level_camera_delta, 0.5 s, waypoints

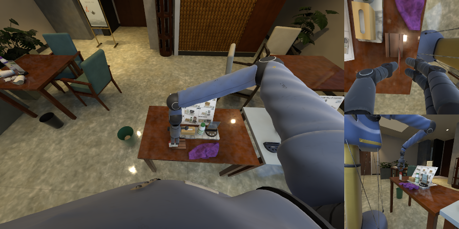R 19 787 360, 1 100 -5, -2 -5 -100, 18, tips 0 -21 177, 15 19 178, -15 19 178. Base. Camera 1742, 0 80 60, 100 0 0

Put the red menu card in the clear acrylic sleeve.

R495504500500496500499t500500499i500500500m500500500 B500500500
